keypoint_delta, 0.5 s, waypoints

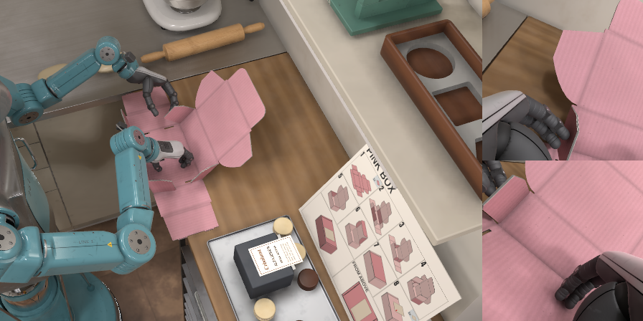R -115 1425 932, -1 100 7, 94 -2 35, 50, tips 15 15 124, 21 79 125, 5 80 125. L -140 1367 1080, 36 50 -79, -71 -40 -58, 50, tips 15 -14 124, 21 -80 125, 4 -79 125. Base. Camera 2353, 5 83 56, 100 -6 0

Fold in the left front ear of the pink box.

R501504500495499499504499502t501502500i500500500m499503501 L500502509502502502496498497t500500500i500501500m500500501 B500500500
